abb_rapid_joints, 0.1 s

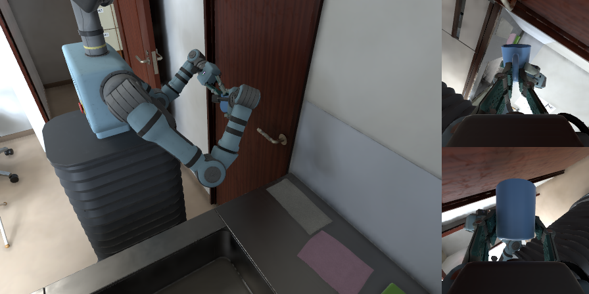R joints 31 28 118 84 -99 76, 402 -128 220, 23 79 -57, -38 -47 -80, 63. L joints 34 -11 98 67 -103 71, 417 -66 233, -1 -96 -28, 50 -25 83, 10. Torso joints 357. Camera -91 -896 745, 40 67 -62, 86 -51 0
T_ROB_R: MoveAbsJ [30.9,28.4,118.1,84.3,-99.1,75.9], vmax, fine, tool0;
T_ROB_R: g_MoveTo 63.4;
T_ROB_L: MoveAbsJ [34.4,-11.3,98.3,67.3,-103.0,71.4], vmax, fine, tool0;
T_ROB_L: g_MoveTo 9.7;
Set_torso [356.5];

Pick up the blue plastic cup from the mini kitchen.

T_ROB_R: MoveAbsJ [30.9,28.4,118.0,84.2,-99.1,75.9], vmax, fine, tool0;
T_ROB_R: g_MoveTo 77.6;
T_ROB_L: MoveAbsJ [34.4,-11.3,98.4,67.3,-103.0,71.4], vmax, fine, tool0;
T_ROB_L: g_MoveTo 0.0;
